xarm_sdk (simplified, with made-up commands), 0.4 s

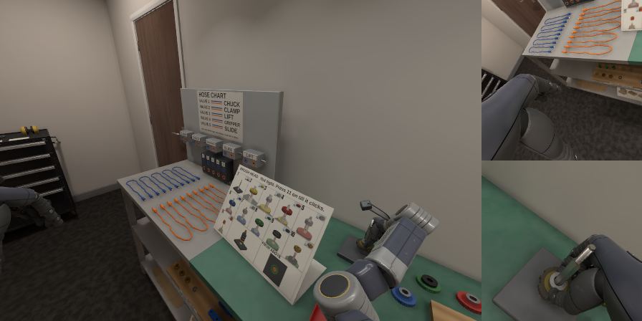R 625 -506 73, 16 21 -97, 79 -61 0, 11, tips 15 28 124, 16 65 125, 7 43 70, -10 40 62, -21 40 56. L 429 341 332, 0 0 -100, -100 0 0, 96, tips 15 12 123, 21 -106 124, 4 -106 125, -13 -107 122, -28 -104 102. Base. Camera 127 -8 594, 93 -9 -37, -9 -100 0
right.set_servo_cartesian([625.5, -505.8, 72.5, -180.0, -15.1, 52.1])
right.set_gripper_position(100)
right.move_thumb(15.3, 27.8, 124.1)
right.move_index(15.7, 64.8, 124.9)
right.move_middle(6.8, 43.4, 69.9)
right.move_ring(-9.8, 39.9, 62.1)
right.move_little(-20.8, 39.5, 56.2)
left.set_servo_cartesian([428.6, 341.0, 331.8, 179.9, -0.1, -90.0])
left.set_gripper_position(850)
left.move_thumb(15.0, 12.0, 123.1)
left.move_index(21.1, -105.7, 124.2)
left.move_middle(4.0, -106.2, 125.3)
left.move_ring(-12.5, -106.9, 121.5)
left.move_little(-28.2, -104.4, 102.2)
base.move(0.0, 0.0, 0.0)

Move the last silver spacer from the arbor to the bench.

right.set_servo_cartesian([625.6, -506.4, 126.9, -180.0, -15.0, 52.1])
right.set_gripper_position(0)
right.move_thumb(16.3, 41.8, 120.1)
right.move_index(17.4, 53.0, 121.2)
right.move_middle(6.8, 43.5, 65.8)
right.move_ring(-9.8, 39.9, 58.2)
right.move_little(-20.9, 39.8, 53.4)
left.set_servo_cartesian([428.6, 341.2, 331.7, 179.9, -0.1, -90.0])
